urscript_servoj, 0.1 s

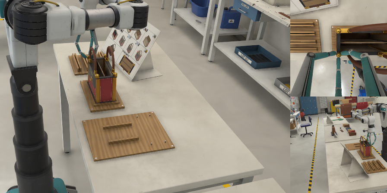R joints 86 -7 -95 87 -94 85 42, 338 228 160, 0 0 -100, -61 -80 0, 18, tips 0 -16 198, 14 8 198, -13 7 199. Torso joints 481. Base. Camera -138 -1256 909, 41 75 -53, 90 -43 8
servoj([1.5020, -0.1232, -1.6563, 1.5222, -1.6400, 1.4896, 0.7309])
rq_move(229)
set_thumb([0.000, -0.016, 0.198])
set_index([0.014, 0.008, 0.198])
set_middle([-0.013, 0.007, 0.199])
set_torso([0.481])
set_base([0.000, 0.000, 0.0000])

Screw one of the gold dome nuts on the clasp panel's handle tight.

servoj([1.5128, -0.1258, -1.6660, 1.5227, -1.6315, 1.4804, 0.2172])
rq_move(222)
set_thumb([0.000, -0.018, 0.199])
set_index([0.016, 0.010, 0.199])
set_middle([-0.016, 0.009, 0.199])
set_base([0.000, 0.000, -0.0001])
